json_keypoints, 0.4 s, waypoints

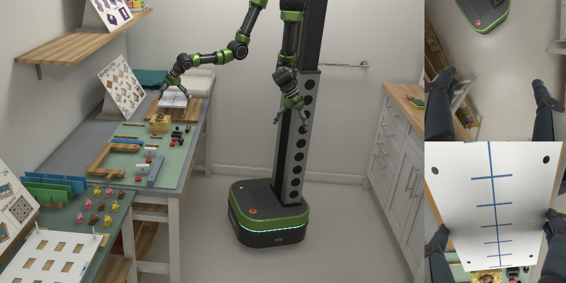R 614 -100 94, -4 2 -100, -97 26 4, 126, tips 0 -85 139, 12 86 139, -12 86 139. L 137 488 168, 0 -6 -100, -78 62 -4, 126, tips 0 75 145, 12 -74 147, -12 -74 147. Base. Camera 886 2073 949, -20 -87 -46, -98 21 3
{"right": {"points": [618.0, -101.6, 214.4, 684.2, -118.5, 91.6, 543.1, -81.0, 97.3], "thumb": [0.0, -84.9, 138.6], "index": [11.5, 86.2, 139.2], "middle": [-11.5, 86.2, 139.2]}, "left": {"points": [137.2, 494.8, 287.3, 79.8, 532.9, 164.9, 194.1, 442.1, 170.2], "thumb": [0.0, 75.2, 145.4], "index": [11.5, -74.1, 146.5], "middle": [-11.5, -74.1, 146.5]}, "base": [0.0, 0.0, 0.000]}

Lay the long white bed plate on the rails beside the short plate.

{"right": {"points": [617.7, -101.5, 199.3, 684.7, -118.7, 77.0, 543.8, -80.2, 81.8], "thumb": [0.0, -47.6, 149.7], "index": [11.5, 49.5, 150.0], "middle": [-11.5, 50.4, 150.1]}, "left": {"points": [137.5, 494.6, 287.4, 79.9, 532.7, 165.0, 194.2, 441.9, 170.2]}, "base": [0.0, 0.1, 0.000]}
